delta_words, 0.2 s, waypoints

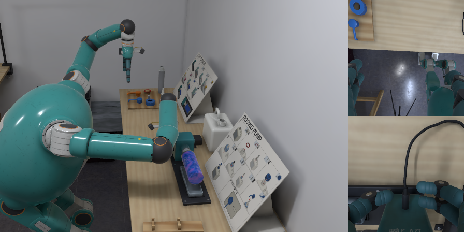R 17 878 1359, 2 100 1, -23 -1 97, 32, tips 0 -26 131, 12 22 130, -12 24 130. L -193 665 1693, 0 100 0, 17 0 -99, 126, tips 0 75 145, 12 -74 147, -12 -74 147. Base. Camera 938, 3 46 89, 100 -6 0

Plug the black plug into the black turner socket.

R left 14 up 36 near 2 tipaway 0 open 3t500498500i500503501m500501501 L right 0
